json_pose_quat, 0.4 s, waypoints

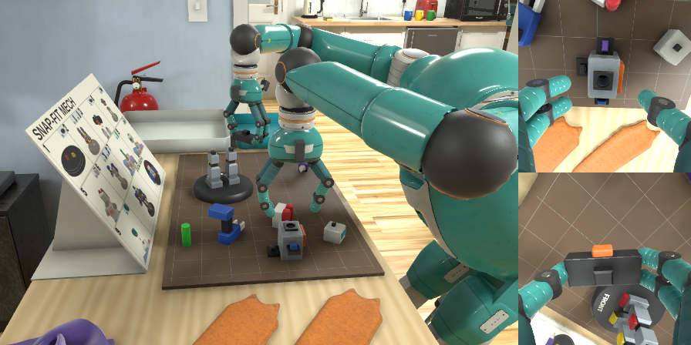R 518 -151 934, 0 0 -100, -77 64 0, 61, tips 0 -40 145, 12 38 146, -12 38 147. L 433 234 937, 0 0 -100, -100 -8 0, 63, tips 0 41 145, 12 -40 147, -12 -40 147. Base. Camera 512 914 1302, -2 -91 -41, -100 2 1
{"right": {"position": [0.518, -0.151, 0.934], "rotation": [0.000, 0.424, -0.906, -0.002], "gripper": 0.061, "thumb": [0.000, -0.040, 0.145], "index": [0.012, 0.038, 0.146], "middle": [-0.012, 0.038, 0.147]}, "left": {"position": [0.433, 0.234, 0.937], "rotation": [0.002, -0.733, 0.680, 0.001], "gripper": 0.063, "thumb": [0.000, 0.041, 0.145], "index": [0.012, -0.040, 0.147], "middle": [-0.012, -0.040, 0.147]}, "base": [0.000, 0.000, 0.000]}

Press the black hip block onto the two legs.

{"right": {"position": [0.530, -0.119, 0.977], "rotation": [0.002, 0.601, -0.799, -0.001], "gripper": 0.047, "thumb": [0.000, -0.007, 0.136], "index": [0.012, 0.010, 0.140], "middle": [-0.012, 0.010, 0.140]}, "left": {"gripper": 0.064}}
